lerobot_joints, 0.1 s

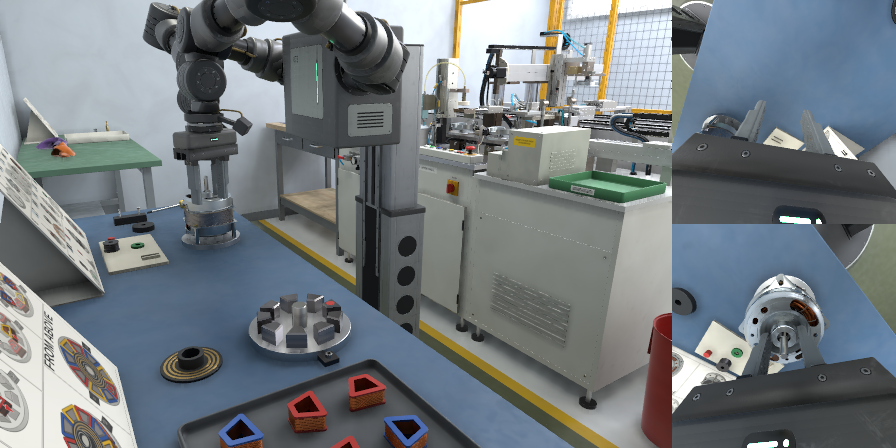R joints 107 -5 -110 108 -65 9 143, 405 20 130, 0 0 -100, -86 51 0, 37. L joints 114 40 -114 126 -73 9 110, 440 269 174, 1 0 -100, 89 46 1, 50. Torso joints 794. Base. Camera 596 1175 390, -40 -87 -30, -91 42 -1
{"right_j1.pos": 106.8, "right_j2.pos": -5.2, "right_j3.pos": -109.7, "right_j4.pos": 108.4, "right_j5.pos": -64.8, "right_j6.pos": 9.4, "right_j7.pos": 143.3, "right_grip.pos": 33, "left_j1.pos": 113.8, "left_j2.pos": 40.2, "left_j3.pos": -114.3, "left_j4.pos": 125.8, "left_j5.pos": -72.6, "left_j6.pos": 9.0, "left_j7.pos": 110.4, "left_grip.pos": 45, "t1.pos": 794.2, "forward.pos": 0.0, "left.pos": 0.0, "turn_left.pos": 0.0}

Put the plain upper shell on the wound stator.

{"right_j1.pos": 106.3, "right_j2.pos": -5.4, "right_j3.pos": -110.0, "right_j4.pos": 108.4, "right_j5.pos": -64.7, "right_j6.pos": 8.8, "right_j7.pos": 143.3, "right_grip.pos": 24, "left_j1.pos": 113.8, "left_j2.pos": 40.2, "left_j3.pos": -114.3, "left_j4.pos": 125.8, "left_j5.pos": -72.6, "left_j6.pos": 9.0, "left_j7.pos": 110.4, "left_grip.pos": 45, "t1.pos": 794.2, "forward.pos": 0.1, "left.pos": 0.0, "turn_left.pos": 0.0}
